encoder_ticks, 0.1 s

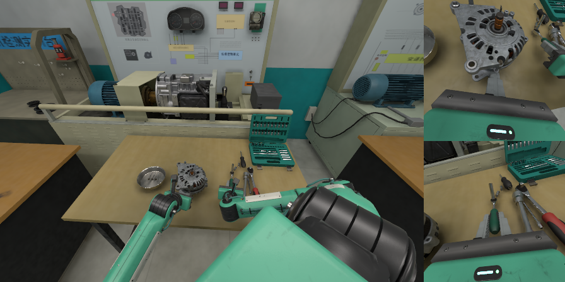R joints -4 57 -41 115 -27 -89 -71, 443 -484 44, 58 -71 -41, -78 -63 0, 21. L joints 31 -6 -62 83 -157 57 5, 522 -264 69, 34 -62 -70, -87 -49 1, 0. Torso joints 680. Camera 118 -60 734, 59 -52 -62, -67 -75 0
2007,2692,1580,3360,1738,1037,1237,21,2406,1985,1342,2992,256,2696,2103,0,680

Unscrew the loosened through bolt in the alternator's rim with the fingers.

2003,2681,1573,3345,1735,1045,1244,0,2406,1985,1342,2992,256,2696,2103,0,680
